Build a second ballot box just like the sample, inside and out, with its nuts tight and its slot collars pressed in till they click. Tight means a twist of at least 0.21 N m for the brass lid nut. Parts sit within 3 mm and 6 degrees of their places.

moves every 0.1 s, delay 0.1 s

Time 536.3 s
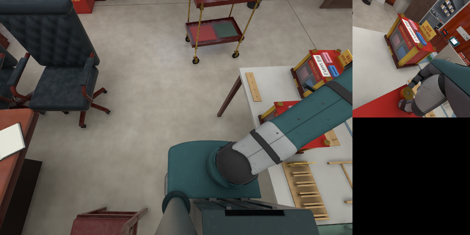C566 R675677353501600499584500554020t515523624i515571625m506544574e601561302 E500566

R501479496i500505500
R502471490500501500500
R505474478500504500500
R508487462500507500500
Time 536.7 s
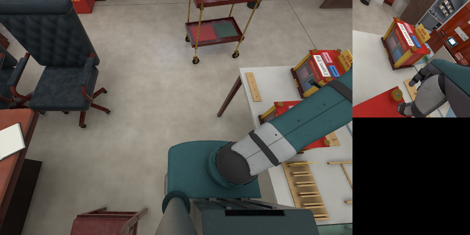C566 R677667348501600499585499552027t515518624i515576625m506544574e597555297 E500566

R509497452500508500500
R508500449499509501500
R506500448499509501500
R504500447500509500500
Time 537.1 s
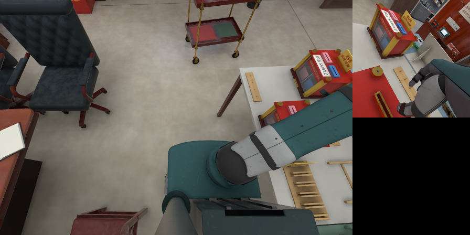C566 R680666327501600499591500540027t515518624i515576625m506544574e597550288 E500566

R501500446500509500500
R500499446499509500500
R498504451499508500500
R498510459500507500500
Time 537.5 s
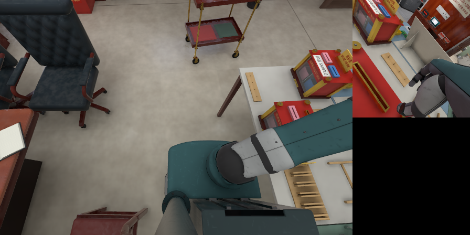C566 R680666305501600498596500528027t515518624i515576625m506544574e597547280 E500566

R498515472500505500500
R500516487
R500513496
hold
